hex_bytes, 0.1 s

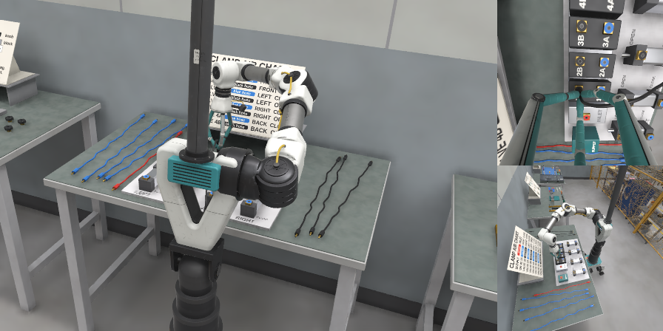R -74 851 1684, -5 100 -5, -74 -7 -67, 4, tips 0 -8 199, 7 4 199, -7 4 199. Base. Camera 1803, 2 48 87, 100 -5 0

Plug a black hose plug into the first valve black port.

8067FE811800800800FFF800800800800800800800800800800800800
